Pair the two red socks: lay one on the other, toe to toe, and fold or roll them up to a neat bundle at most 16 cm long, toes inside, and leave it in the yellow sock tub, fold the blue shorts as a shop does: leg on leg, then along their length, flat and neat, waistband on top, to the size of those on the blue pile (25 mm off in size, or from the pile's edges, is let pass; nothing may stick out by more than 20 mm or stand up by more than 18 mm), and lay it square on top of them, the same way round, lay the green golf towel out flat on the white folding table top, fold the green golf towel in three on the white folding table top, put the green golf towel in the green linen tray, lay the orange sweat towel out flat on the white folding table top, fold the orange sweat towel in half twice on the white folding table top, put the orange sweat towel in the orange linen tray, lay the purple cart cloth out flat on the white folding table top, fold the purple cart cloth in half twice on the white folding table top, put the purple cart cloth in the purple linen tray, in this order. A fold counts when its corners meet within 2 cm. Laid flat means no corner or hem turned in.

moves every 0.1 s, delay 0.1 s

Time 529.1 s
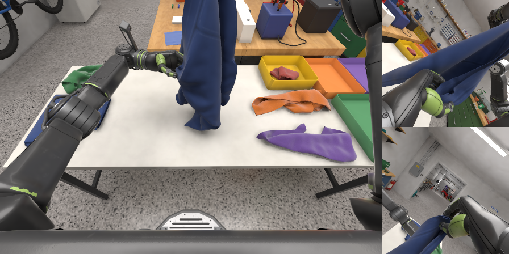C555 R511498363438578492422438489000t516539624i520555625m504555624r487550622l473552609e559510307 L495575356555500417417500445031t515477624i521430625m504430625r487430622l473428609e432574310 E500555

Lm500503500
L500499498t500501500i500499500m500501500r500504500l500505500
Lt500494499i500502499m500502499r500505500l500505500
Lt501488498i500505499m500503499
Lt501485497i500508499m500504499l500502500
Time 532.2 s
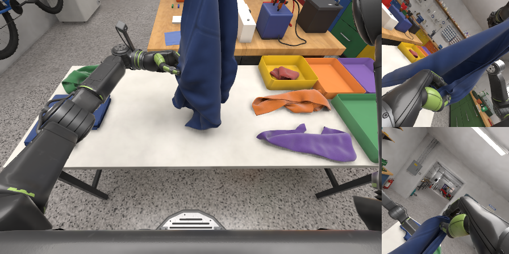C555 R511498363439579495422438493000t516539624i520555625m504555624r487550622l473552609e569514308 L493574356558503418418501442000t516459622i521444625m505445625r487448622l473446609e428576308 E500555

R507496499500513500500 L485486503510493503500l500501500
R506496499500513500500 L483485504511492503500t500491497r500501500
R507497500500514500500e525502492 L483485504511492504500m500503499
R507497501500514500500 L484485504510492504500
R507496501500514500500 L485485503510492504500
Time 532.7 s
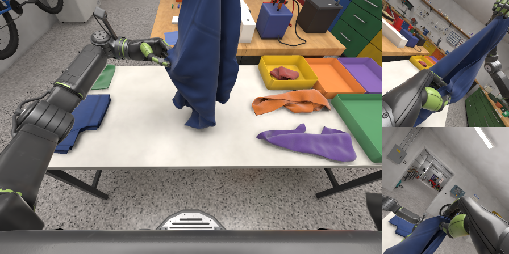C555 R515497364440579509422439512000t516539624i520555625m504555624r487550622l473552609e586519305 L486568360567521429427508433000t516459623i521444625m504446625r487449622l473447609e417573305 E500555

R507497501500514500500 L485485503510491504500i500508497m500504498l500501500
R506498501500513499500 L485484503510491504500
R505498501500513499500 L485484503510492505500
R505498501500513500500 L486484503510491505500e483487493
R506499501500513500500 L487484503509491505500e483488492
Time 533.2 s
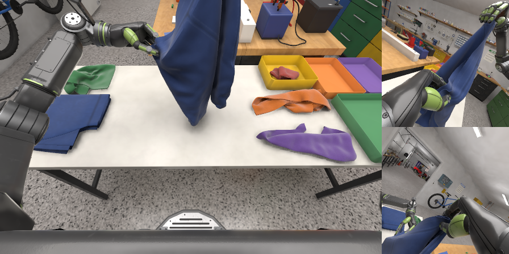C555 R519496366445580524427440532000t516539624i520555625m504555624r487550622l473552609e596519300 L477561363575539447437516424000t516459623i521444625m504446625r487449622l472448609e406569301 E500555

R506499502501514500500 L487484502509491506500
R506499502501514500500 L487484502509491506500
R505498501500513500500e508490489 L487482502509491506500
R505500501500513499500 L487483502508491506500
R504500502500513499500 L488483502508490506500
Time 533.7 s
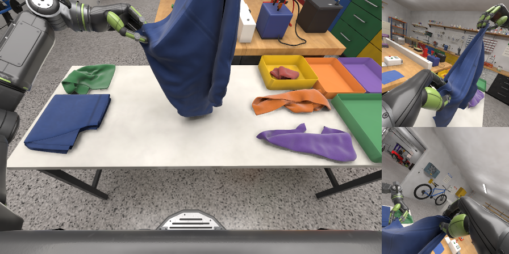C555 R522496369453580537437440549000t516539624i520555625m504555624r487550622l473552609e602515294 L470553366577555468449524418000t516459623i521444625m504446625r487449622l472448609e397563296 E500555

R504500502500513500500 L489484502508490506500
R503500502500512500500 L489483502508491507500
R502500502500513500500 L489483502508491507500
R502500502500514500500 L490483502507490507500
R502501502500515499500e495485493 L491484502507489507500t501491497
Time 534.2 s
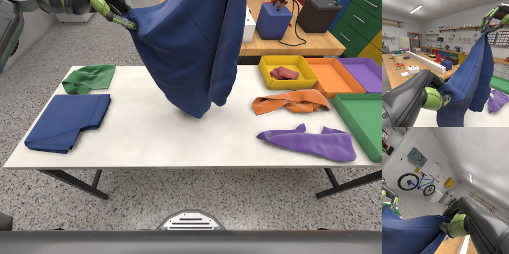C555 R524497371464580547451440564000t516539624i520555625m504555624r487550622l473552609e604510289 L464545369573568491461531413000t516458623i521444625m504446625r487449622l472448609e391557292 E500555

R502502501500515499500e493484493 L492483502507488506500
R501502501500516500500 L492483502506488506500r500501500
R501501502500516500500 L492482501506489507500
R501501502500515500500 L493482502506489508500
R502502502500513500500 L494482503506489508500
